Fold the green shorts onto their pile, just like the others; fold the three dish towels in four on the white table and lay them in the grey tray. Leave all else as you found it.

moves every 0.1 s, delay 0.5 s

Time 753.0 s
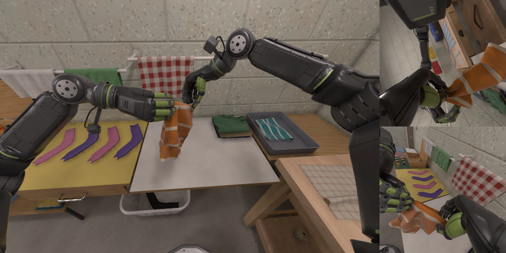C540 R502558352476594476430500571021t515529624i521564625m504564625r487565622l473566609e589533302 L484554334565537566429500570000t517456622i522442626m505441625r487447621l472445610e386572283 E500540

R501497499t500492500i500508500m500508500r500507500l500507500
R502492500
R504486502t500491500i500509500m500508500r500508500l500508500
R505481503m500504500
R506478504l500503500
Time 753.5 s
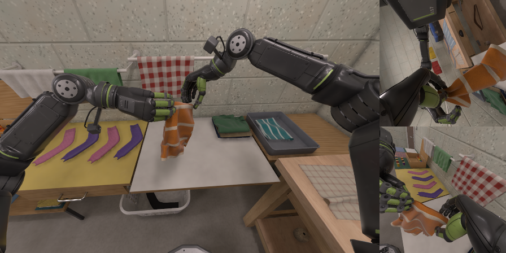C540 R502558352476594476430500571035t515522624i521571625m504572625r487573622l473574609e589533302 L484554334565537566429500570000t517456622i522442626m505441625r487447621l472445610e386572283 E500540

R506477504
R505482503
R503490501
hold
hold
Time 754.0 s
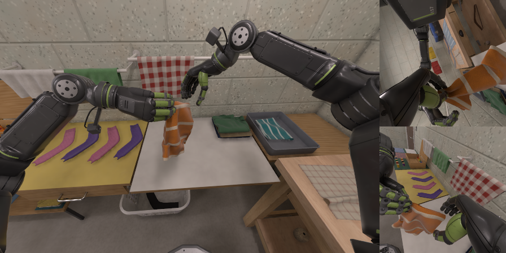C540 R503553354476594476430500571054t515513624i521581625m504581625r487581622l473583609e587531302 L484554334565537566429500570000t517456622i522442626m505441625r487447621l472445610e386572283 E500540

hold
hold
R508502498499501504500 L499497499499498502500
R516505497499502508500 L498495500498495503500
R521507497498502510500 L498493500498493504500
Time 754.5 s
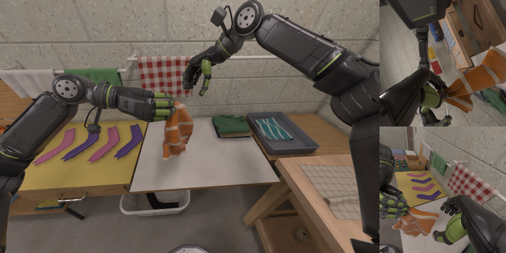C540 R505546355476594476430500571055t515512624i521582625m504582625r487582622l473584609e585529302 L484554334565537566429500570000t517456622i522442626m505441625r487447621l472445610e386572283 E500540

R521507497498502510500e524516492 L498493500498493504500
R521508497497503510500e524516490 L497493500498493505500
R521509497497503511500e525518488 L497493500497493505500
R521510496497503512500e524522488 L496492500497492505500
R521509496498504512500 L496492501497492505500
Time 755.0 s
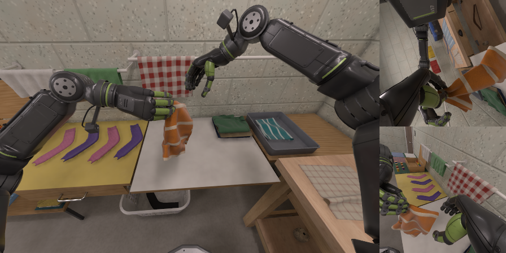C540 R508548355470592475431497572055t515512624i521582625m504582625r487582622l473584609e590531301 L483554335562540567427500568000t517456622i522442626m505441625r487447621l472445610e386570283 E500540

R521510496497505512500 L497492501497492504500
R520510495497505512500 L497492500496491504500
R518511495497505512500 L497492500496491504500
R516511495497505512500 L498491501496491504500
R514512494497505513500 L498491501496490504500
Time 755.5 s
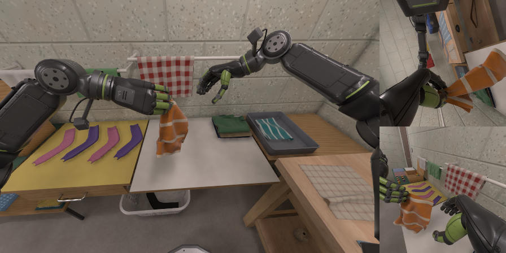C540 R517552354451583473436487576055t515512624i521582625m504582625r487582622l473584609e604541295 L481551336549548573418496558000t517456622i522442626m505441625r487447621l472445610e385563284 E500540

R511512494496506513500 L499491501496489503500
R507512493496507512500 L500491501497489502500
R504513493496507512500 L500490501497489502500
R502513492496508512500 L500490501496489501500
R501513491495510512500 L501490501496489501500
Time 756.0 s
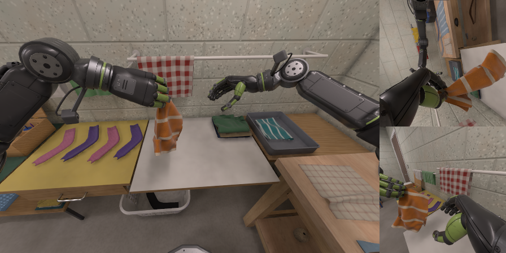C540 R527558352432569475448478582055t515512624i521582625m504582625r487582622l473584609e615552286 L478547337533557575411493544000t517457622i522442626m505441624r487447621l472445610e386556286 E500540

R500513490494511511500 L501490501496489501500e508483505
R499514489494512511500 L501490501496489501500
R499514488493513511500 L501489501495488501500
R499514488493514511500 L501489501495488501500
R499514488493514510500 L501489501495488501500
